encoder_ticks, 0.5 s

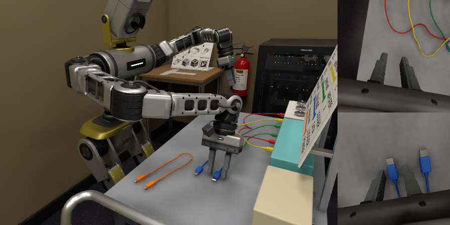R joints 85 21 -95 75 77 -96 145, 516 -158 866, -1 -30 -95, -100 2 0, 32. L joints 130 69 -117 120 94 -82 49, 415 294 1028, 29 1 -96, 1 -100 -1, 25. Torso joints 384. Base. Camera 701 -727 1292, -49 79 -37, 86 51 -3
3010,2292,962,2898,2926,956,3697,32,3529,2835,713,3417,3120,1117,2609,25,384,0,0,2048

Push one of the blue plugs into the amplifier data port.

3009,2292,961,2897,2925,958,3697,0,3529,2835,713,3417,3120,1117,2609,25,384,0,0,2048
